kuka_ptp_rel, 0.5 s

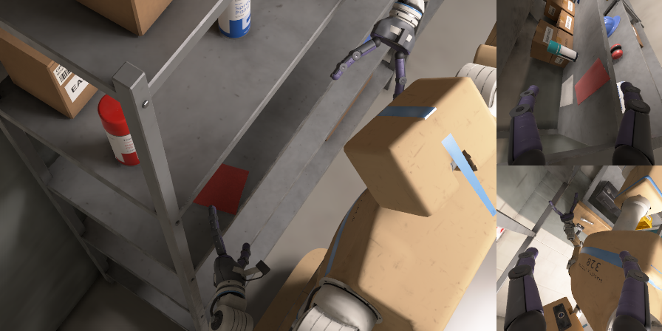R joints 153 96 -129 139 -47 52 -44, 217 -211 1319, -6 88 -47, -83 -31 -47, 126, tips 0 -74 146, 0 74 147. L joints -12 50 -25 130 -20 -11 65, 322 129 1091, 55 -76 -34, -56 -3 -83, 126, tips 0 75 146, 0 -74 147. Torso joints 687. Camera 8 523 2578, 23 -34 -91, -83 -56 0

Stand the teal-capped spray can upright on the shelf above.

R: PTP_REL {A1 -4.39, A2 -3.16, A3 -2.45, A4 -0.84, A5 4.51, A6 -5.94, A7 16.05}
